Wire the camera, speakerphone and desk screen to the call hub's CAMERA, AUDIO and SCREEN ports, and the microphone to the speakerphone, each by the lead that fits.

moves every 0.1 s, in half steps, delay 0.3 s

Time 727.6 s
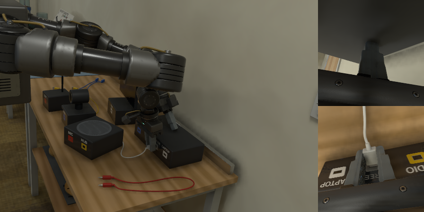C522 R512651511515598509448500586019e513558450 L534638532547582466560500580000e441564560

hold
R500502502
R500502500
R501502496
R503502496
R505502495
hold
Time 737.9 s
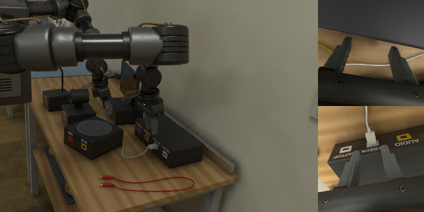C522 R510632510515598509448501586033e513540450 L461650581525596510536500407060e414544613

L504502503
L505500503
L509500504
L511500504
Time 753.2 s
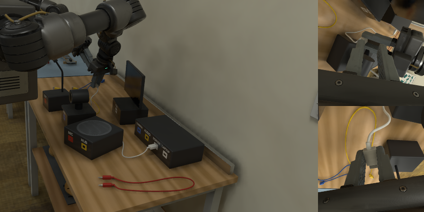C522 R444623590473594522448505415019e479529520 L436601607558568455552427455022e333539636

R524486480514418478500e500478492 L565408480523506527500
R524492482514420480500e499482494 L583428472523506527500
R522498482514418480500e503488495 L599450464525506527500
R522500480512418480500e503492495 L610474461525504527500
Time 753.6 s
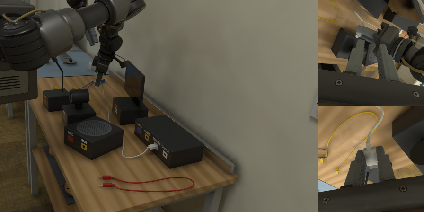C522 R447619587477595519507521403019e478522518 L440577606543584466562445444022e346516631

R523502476512418480500e505494493 L614490459524504525500
R523506476512416480500e505498493 L616508460522504525500
R522512480510416482500e509504496 L611528463520504522500
R522514482507416483500e506506499 L594554470518506520500
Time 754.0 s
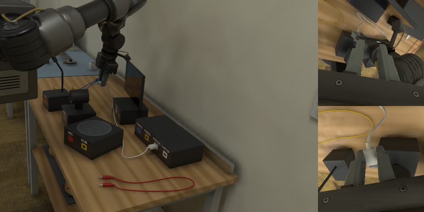C522 R452618583480597516563525427019e478519517 L459566600525595480568468434022e378498612

R520516482507416485500e506508499 L564584484515506517500
R518520483507416485500e504508499 L536600495512504513500
R515520487505416485500e504510501 L515590499509502508500
R513522488505416485500e504516503 L504568501505500505500
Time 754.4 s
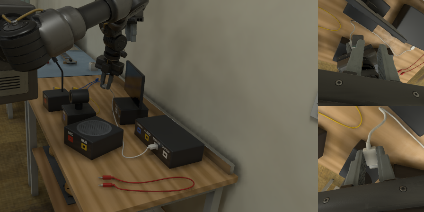C522 R457620578485598512596517479019e480520516 L482571592508599493569490429022e412502581

R513524488505414487500e505522505 L502542498
R513526486502416488500e501520506 L505520497
R514524489502414488500e498518508 L502508498
R510526490502414488500e501522506
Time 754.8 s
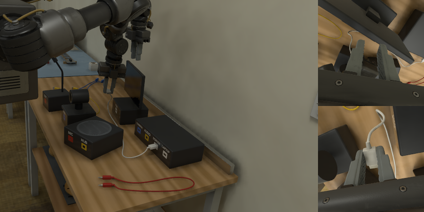C522 R461625575489599508591506540019e481522516 L486589591500600499568499427022e422516573

R510526490500414490500e503526507
R510526490500416490500e501528506
R510526492500418492500e496520507
R508524491497422493500e487508512
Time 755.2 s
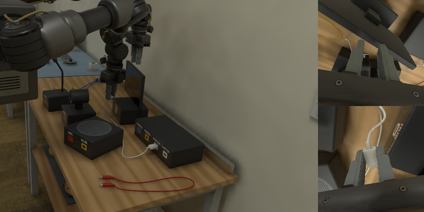C522 R464630572494600505551499586019e481527517 L487592591500600499568500427022e423517574

R505520493497434493500
R501516494497450495500
R501510496498466498500
R502504498500480498500
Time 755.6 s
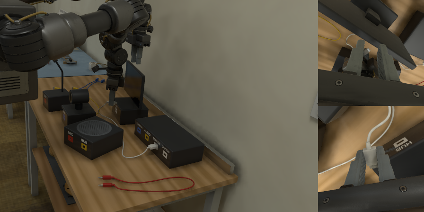C522 R466636570498600501493498600019e480531519 L487592591500600499568500427022e423517574

R502502498
R500500500500498500500
hold
hold
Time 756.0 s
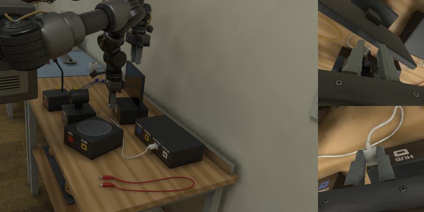C522 R466638570500600500466500594019e478530521 L487592591500600499568500427022e423517574

hold
R499502506 L500506500502500500478
R495508515 L500514500
R488516528500498500500 L500516500
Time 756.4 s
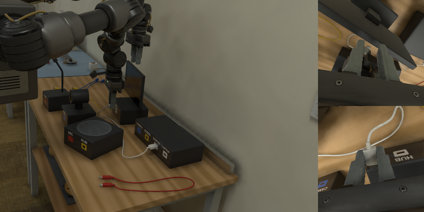C522 R466638570500600500465500594019e478530521 L487592591500600499568500427022e423517574

R482522539e470538527 L500514502
R481526543e470550527 L500512502
R484532540 L500512500
R490534529 L500510498
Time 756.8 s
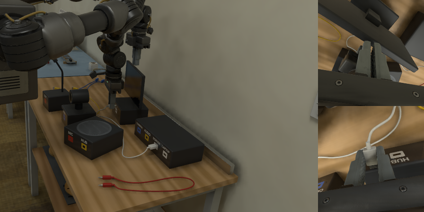C522 R465640573500600500465500594019e475533523 L487594591500600500568501427000e423518574

R494530519 L498508498
R500522510 L498504500
R501518504 L500504500
R505510503 L500506500
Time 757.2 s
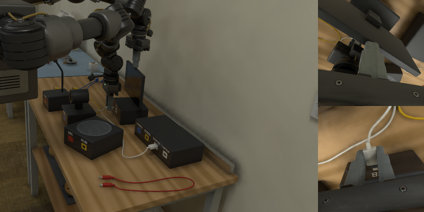C522 R462647581500600500464500593019e469543528 L487597591500600500568500427000e423519575

R507504504
R511500504 L500508500
R509500504
R509500504
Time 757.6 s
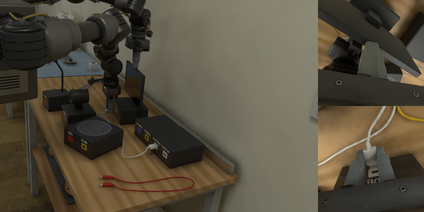C522 R462650582500600500464500593019e467546529 L487597591500600500568500427000e423520575

R507502504
R507504504
hold
R507506504
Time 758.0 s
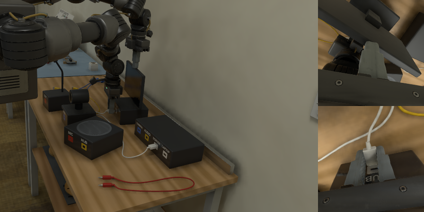C522 R464650583500600500464500593019e467547529 L487597591500600500568500427000e423520575

hold
R508506502
R508504502
hold
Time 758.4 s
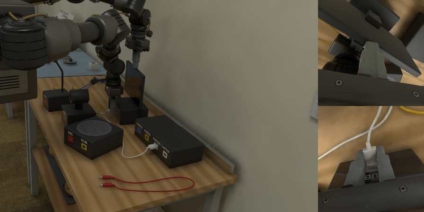C522 R465650584500600500464500593019e467547529 L487597591500600500568500427000e423520575

R508504502
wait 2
R512504502 L500512502
R517504505 L502514502
R521504506
R523504507
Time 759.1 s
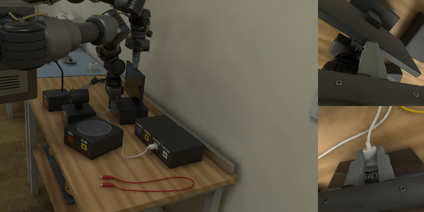C522 R465650584500600500464500593019e467547529 L487597591500600500569500427000e423520575

hold
hold
R512504502
R508504500
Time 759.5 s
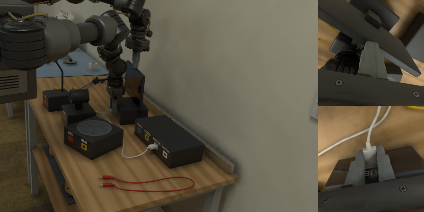C522 R466650584499600500464500593019e466548530 L487597591500600500569500427000e423520575

R506504499
R504504499
hold
hold
R502502502500500500500
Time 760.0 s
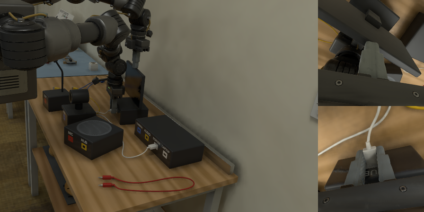C522 R466650584500600500464499593019e467548529 L487597591500600500569500427000e423520575

hold
hold
hold
R502502500500500500514
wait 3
R504496503 L502510500
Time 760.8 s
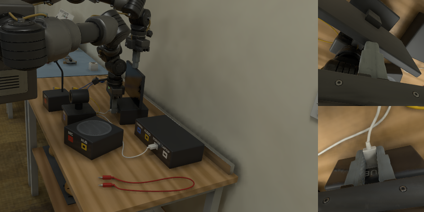C522 R466650584500600501464499593019e467547529 L487597591500600500568500427000e423520575

R504480501498500500500 L502498500
R504456501 L502484500
R500424498 L504464499
R500396498 L503456496
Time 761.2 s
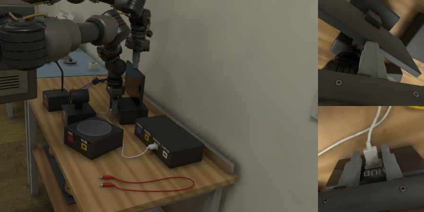C522 R466650584500600501464499593033e467547529 L487597591500600500568500427000e423520575

R500392498 L499466496
R500434500 L498482498
hold
R502502502
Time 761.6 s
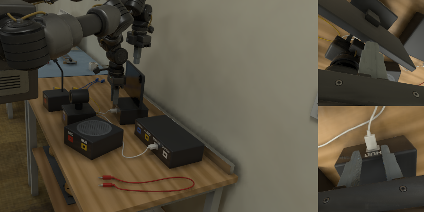C522 R467635584501600500464500593033e468535528 L488592591500600500568500427000e423517572

hold
hold
hold
hold
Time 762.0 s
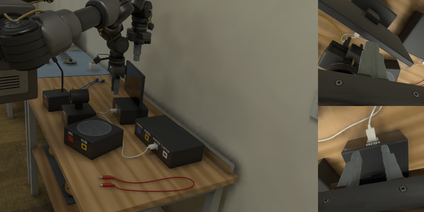C522 R467627584500600500464500593033e468529526 L487589591500600500568500427000e423516572

L500500500
hold
hold
hold
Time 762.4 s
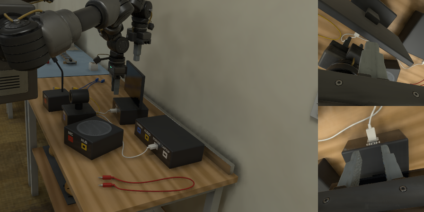C522 R467627584500600500464500593033e468529526 L487589591500600500568500427000e423516572

hold
B500500497
B500500494
B500500490
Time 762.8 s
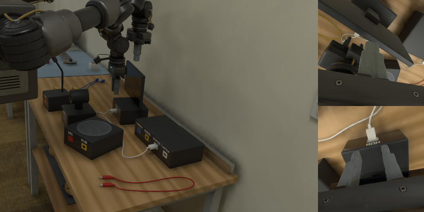C522 R467627584500600500464500593033e468529526 L487589591500600500568500427000e423516572

B500500487
B500500485
B500500484
B500500484
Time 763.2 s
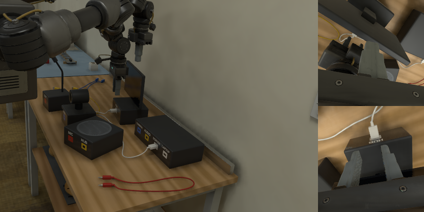C522 R469627582500600500466500594033e469529525 L490589588500600500567500426000e424516571

B500500485
B500500486
L498500500 B500500487
B500500490
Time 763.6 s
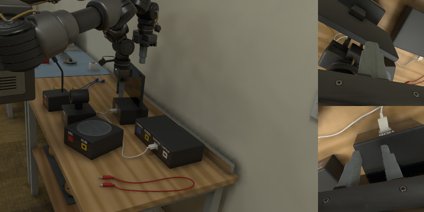C522 R474627578500600500470500595033e470529520 L494589582500600500563500423000e429516568

B500500493
hold
hold
hold
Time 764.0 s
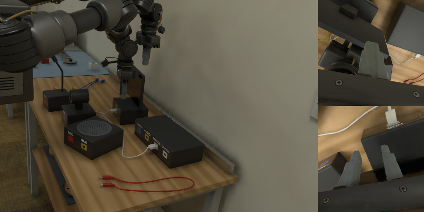C522 R477627574500600500473500596033e472529516 L498589578500600500561501421000e432516566

B500500499
B500500498
B500500497
B500500496
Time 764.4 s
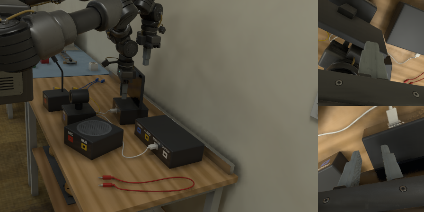C522 R477627573500600500474500597033e472529516 L498589578500600500560500420000e432516566

B500500495
B500500495
B500500495
B500500494
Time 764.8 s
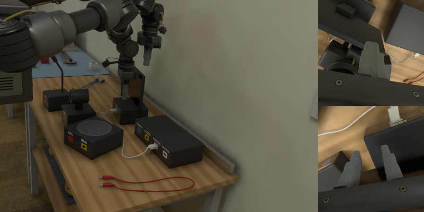C522 R478627572500600500475500597033e472529515 L499589576500600500560500420000e433516565

B500500494
B500500493
B500500493
B500500492
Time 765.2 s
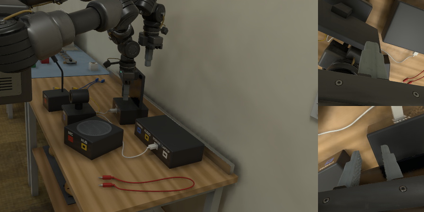C522 R480627571500600500476500597033e473529513 L500589574500600500558500419000e434516564

B500500492
B500500492
B500500492
B500500491
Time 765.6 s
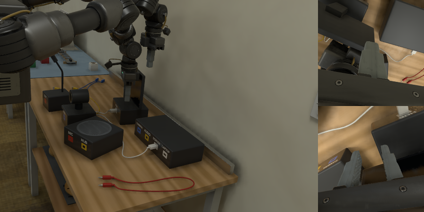C522 R482627568500600500478500598033e473529511 L502589571500600500557500418000e436516563

B500500491
B500500491
B500500491
B500500490
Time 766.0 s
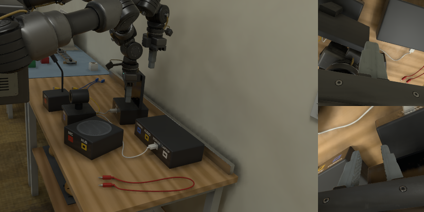C522 R483627565501600500480501598033e474529509 L504589568500600500554500416000e438516561

R502500500500500500500 B500500502
B500500517
B500500523
hold
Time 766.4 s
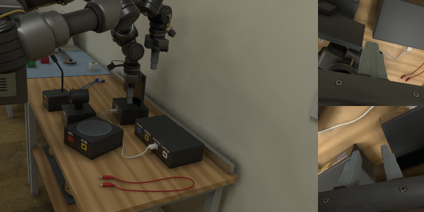C522 R485627562502600500483501598033e474529506 L507589564500600500552500415000e440516559

hold
hold
hold
hold
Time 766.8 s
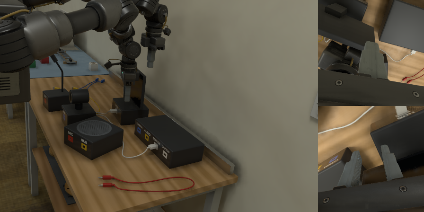C522 R481627568502600499478501598033e473529511 L502589572500600500556500417000e437516562

hold
hold
hold
hold
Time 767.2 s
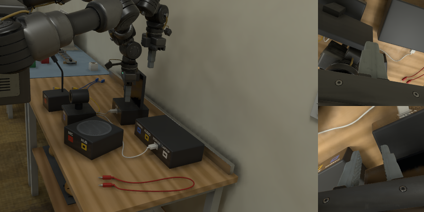C522 R482627567501600500478500598033e473529510 L503589570500600500556501417000e437516562

hold
hold
hold
hold
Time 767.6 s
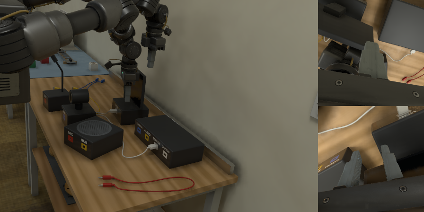C522 R482627567501600500478500598033e473529510 L503589570500600500556500417000e437516562

hold
R497498493502518500503 L500500500500500500522
R494496489505538503500 L500500500
R494492478507560504500
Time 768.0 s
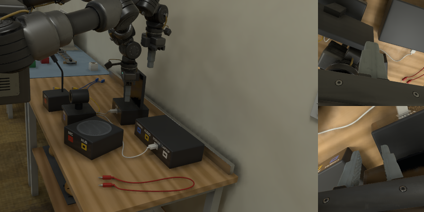C522 R482627568501600500478501598033e473529510 L503589570500600500556500417000e437516562

R494490470509578506495 L498500502
R491490466511592508500 L482500511500502500500
R490490467510596512500 L462502525500504500500
R490490467509598514500 L434506546500508500500
